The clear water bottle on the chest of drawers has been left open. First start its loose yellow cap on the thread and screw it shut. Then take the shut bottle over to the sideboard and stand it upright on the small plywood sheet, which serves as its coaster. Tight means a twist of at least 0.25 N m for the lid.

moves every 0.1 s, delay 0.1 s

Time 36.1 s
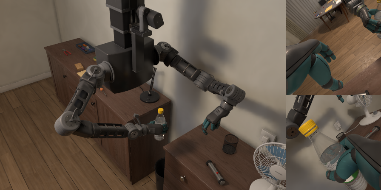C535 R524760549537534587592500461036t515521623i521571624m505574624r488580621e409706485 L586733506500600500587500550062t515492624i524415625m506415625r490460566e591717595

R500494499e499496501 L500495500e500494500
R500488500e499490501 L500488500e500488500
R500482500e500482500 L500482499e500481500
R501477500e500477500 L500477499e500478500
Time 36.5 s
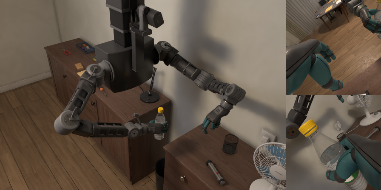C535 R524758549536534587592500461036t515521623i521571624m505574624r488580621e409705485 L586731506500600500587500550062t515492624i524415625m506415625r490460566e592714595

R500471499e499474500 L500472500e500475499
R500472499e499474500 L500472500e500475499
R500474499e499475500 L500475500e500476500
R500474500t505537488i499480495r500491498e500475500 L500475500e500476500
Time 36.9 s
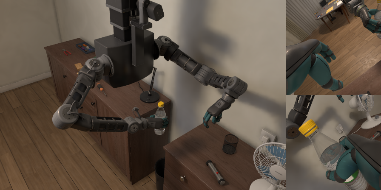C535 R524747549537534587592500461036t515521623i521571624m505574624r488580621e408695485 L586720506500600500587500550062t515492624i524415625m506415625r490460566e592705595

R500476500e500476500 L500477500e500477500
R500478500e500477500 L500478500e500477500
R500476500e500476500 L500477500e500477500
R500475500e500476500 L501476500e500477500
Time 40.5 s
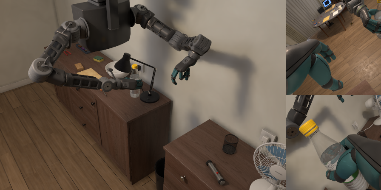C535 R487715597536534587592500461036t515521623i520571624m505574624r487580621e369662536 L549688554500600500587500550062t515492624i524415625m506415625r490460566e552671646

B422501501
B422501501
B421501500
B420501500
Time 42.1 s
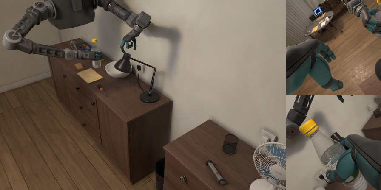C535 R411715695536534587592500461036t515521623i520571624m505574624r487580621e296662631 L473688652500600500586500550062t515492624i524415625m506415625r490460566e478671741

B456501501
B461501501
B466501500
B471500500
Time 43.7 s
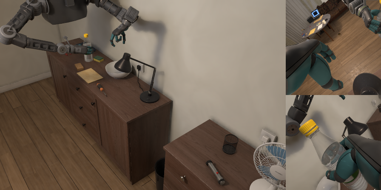C535 R393718722535534587593500462036t515521623i520571624m505574624r487580621e278666655 L456688675500600500586500550062t515492624i524415625m506415625r490460566e461671765

R489534541500497500500
R489535541500497500500
R488535542500497500500
R489534541500496500500
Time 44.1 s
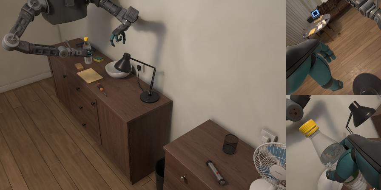C535 R388731738532534589594500466036t515521623i520571624m505574624r487580621e276682663 L456688675500600500586500550062t515492624i524415625m506415625r490460566e460671765

R489535542500497500500
R489535541500497500500
R488535542500497500500
R488535541500496500500
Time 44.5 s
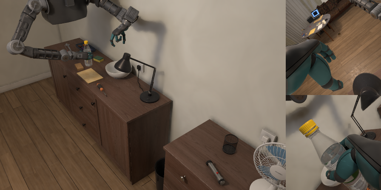C535 R384743753528533590595500470036t515521623i520571624m505574624r487580621e277695673 L456688675500600500586500550062t515492624i524415625m506415625r490460566e460671765

R489534542500497500500
R489534542500497500500e512523524
R488535542500497500500e516521522
R489535540499497500500
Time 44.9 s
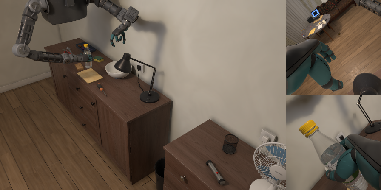C535 R378759772524532592597500475036t515521623i520571624m505574624r487580621e280705683 L456688675500600500586500550062t515492624i524415625m506415625r490460566e460671765

R489535541500497500500
R488535542500496500500
R489535540500496500500
R490535536499497500500
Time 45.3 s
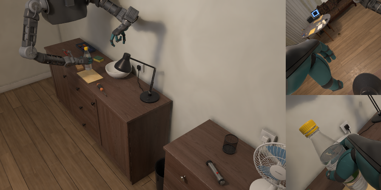C535 R373772787520531593598500479036t515521623i520571624m505574624r487580621e288713694 L456688675500600500586500550062t515492624i524415625m506415625r490460566e460671765

R493535526
R496534513499499500500
R499528503
R500520500
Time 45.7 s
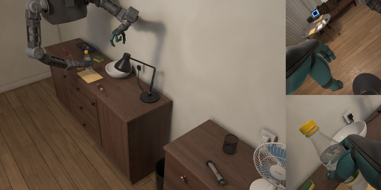C535 R369788800517531594598499482036t515521623i520571624m505574624r487580621e295719704 L456688675500600500586500550062t515492624i524415625m506415625r490460566e460671765

R500510500
R500504500
hold
hold
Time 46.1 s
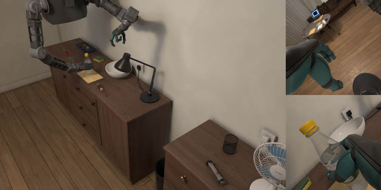C535 R369794800517531594598499483036t515521623i520571624m505574624r487580621e299720707 L456688675500600500586500550062t515492624i524415625m506415625r490460566e460671765

hold
R500501500
R500503500i500480495m499489496r502490498
R500505500
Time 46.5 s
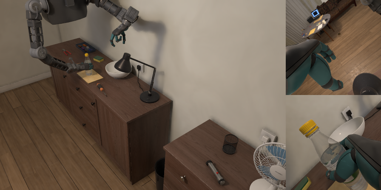C535 R369794800517531593598499483036t515521623i520571624m505574624r487580621e299720707 L456688675500600500586500550062t515492624i524415625m506415625r490460566e460671765

R501505500
R501505499
R500505499
R500505499
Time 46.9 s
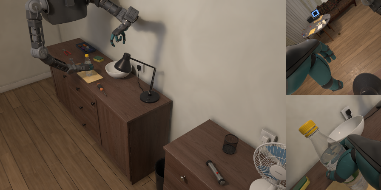C535 R370796800517531593598499483036t515521623i521571624m504574624r488580621e300720709 L456688675500600500586500550062t515492624i524415625m506415625r490460566e460671765

R500505500
R500505501
R500499500
hold
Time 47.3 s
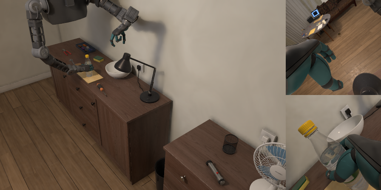C535 R370798800517531594598499482036t516521623i521571624m504574624r489579621e302721710 L456688675500600500586500550062t515492624i524415625m506415625r490460566e460671765

hold
hold
hold
hold
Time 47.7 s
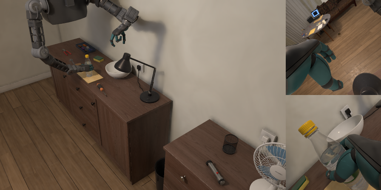C535 R370798800517532593598499483036t515521623i521571624m504574624r489579621e301721710 L456688675500600500586500550062t515492624i524415625m506415625r490460566e460671765

Rt502534489i500482496m500490497r500492499
R500500500t501517497i500491499m500495499r500496500
R500501500500500500500t500499500i500500501m500501500r501500500
Rt500498500i500502500m500502500r500502500
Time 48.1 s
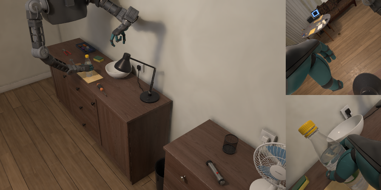C535 R370798800517531593598499483036t515521623i521571624m503574624r488580621e301721710 L456688675500600500586500550062t515492624i524415625m506415625r490460566e460671765

Rt500497500i500503500m500504500r500504500
Rt500490500i500511500m500512500r500512500
Rt500475500i500527500m500524500r500521500
Rt500469498i500528499m500526500r499522500
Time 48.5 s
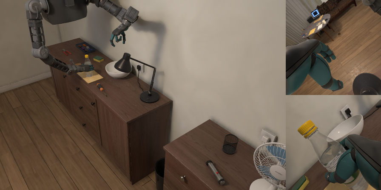C535 R370798800517531593598499483044t515516623i521575625m503577624r488583621e301721710 L456688675500600500586500550062t515492624i524415625m506415625r490460566e460671765

Rt500479499i500517500r499514500
Rt500492499i500508499m501508500
hold
hold
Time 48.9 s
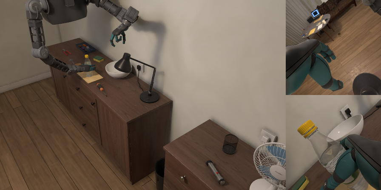C535 R370798800517531593598499483096t515486623i521604625m504605625r488607621e301721710 L456688675500600500586500550062t515492624i524415625m506415625r490460566e460671765

Rt500501500
hold
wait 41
R499500495
R497498488
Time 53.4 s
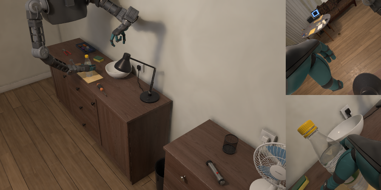C535 R370798800517531593598499483096t515488623i521605624m504606625r488607621e301721710 L456688675500600500586500550062t515492624i524415625m506415625r490460566e460671765

R495497478
R495495472
R494493467
R493489464
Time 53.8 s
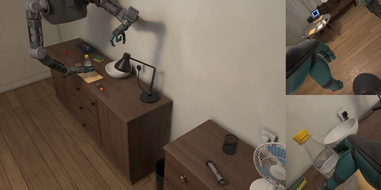C535 R368797791517532593598499483096t515488623i521605624m504605625r488607621e300719703 L456688675500600500586500550062t515492624i524415625m506415625r490460566e460671765

R492482463
R493473463
R493466464
R493463465
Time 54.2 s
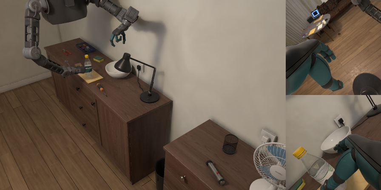C535 R366790778517532593598499483096t515488623i521605624m504605625r488607621e294712690 L456688675500600500586500550062t515492624i524415625m506415625r490460566e460671765

R494466470501500500500
R496472476
R498483486
R499493494
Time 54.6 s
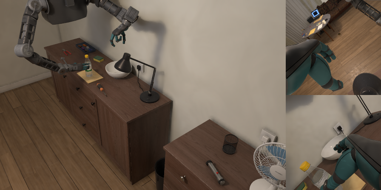C535 R363775764517532593598499482096t515488623i521605624m504605625r488607621e287702677 L456688675500600500586500550062t515492624i524415625m506415625r490460566e460671765

R500498499
hold
hold
hold
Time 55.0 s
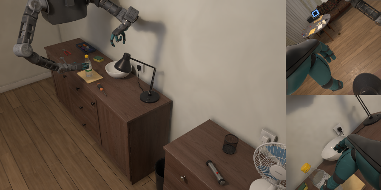C535 R363774764517531594598499483096t515488623i521605624m504605625r488607621e287700675 L456688675500600500586500550062t515492624i524415625m506415625r490460566e460671765

hold
hold
hold
hold
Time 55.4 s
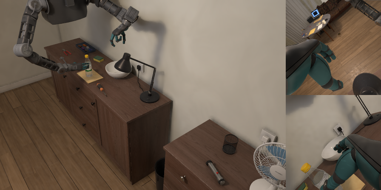C535 R363774764517531594598499483096t515488623i521605624m504605625r488607621e287700675 L456688675500600500586500550062t515492624i524415625m506415625r490460566e460671765

hold
hold
hold
hold
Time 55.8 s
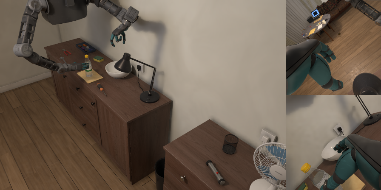C535 R363774764517531594598499483096t515488623i521605624m504605625r488607621e287700675 L456688675500600500586500550062t515492624i524415625m506415625r490460566e460671765

done
